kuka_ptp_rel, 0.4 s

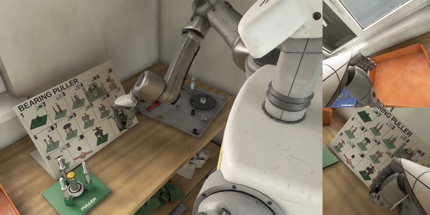R joints 79 71 -117 132 18 -59 113, 545 -248 132, -1 1 -100, 100 -5 -1, 9, tips 16 36 134, 25 60 135, 6 62 135, -11 47 60. L joints 35 62 -12 127 53 -100 51, 596 374 342, 0 1 -100, -99 -11 0, 104, tips 9 10 133, 25 -112 135, 6 -113 135, -11 -113 131. Torso joints 781. Base. Camera 88 408 854, 33 -70 -63, -91 -42 0

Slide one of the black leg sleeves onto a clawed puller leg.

R: PTP_REL {A1 5.79, A2 -12.89, A3 3.55, A4 -2.04, A5 9.82, A6 -7.38, A7 3.37}
R: GRIP(0.0)
L: PTP_REL {A1 0.09, A2 0.05, A3 0.08, A4 0.05, A5 0.13, A6 -0.11, A7 0.04}
SET_torso({t1 -1.0})
